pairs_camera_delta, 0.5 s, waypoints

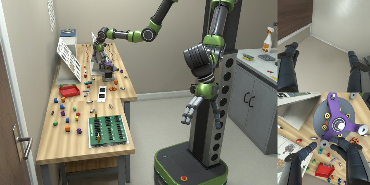R -303 -241 2112, 5 91 40, 83 19 -53, 34, tips 0 -26 145, 12 25 147, -12 25 147. L 227 106 969, -16 99 -3, 87 15 46, 126, tips 0 75 145, 12 -74 147, -12 -74 147. Base. Camera 1654, 1 -90 -43

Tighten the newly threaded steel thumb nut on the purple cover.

R: position x=+0 y=+0 z=+0 rotation rx=-0.1 ry=+0.1 rz=+0.1 grip=-13 thumb thumb_x=+0 thumb_y=+6 thumb_z=+0 index index_x=+0 index_y=-9 index_z=+0 middle middle_x=+0 middle_y=-8 middle_z=+0 | L: position x=+0 y=+0 z=+0 rotation rx=+0.1 ry=+0.0 rz=+0.0 | base forward=+0 left=+0 turn_left=+0.0
